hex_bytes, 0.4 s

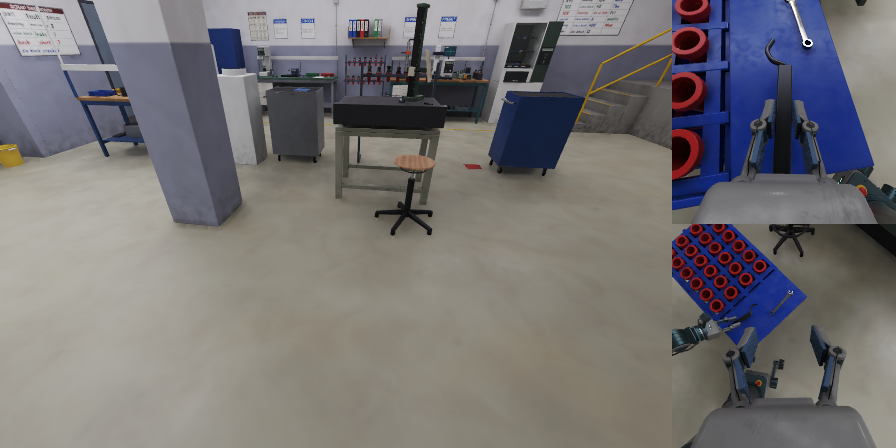R -107 288 -1824, -51 75 -43, -63 2 78, 68. L -45 668 -2092, -74 62 25, 32 0 95, 21. Base. Camera 1459, 0 54 84, 100 0 0

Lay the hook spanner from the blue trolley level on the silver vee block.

8008008008008008004BAA866654F3953804700FFF800800800
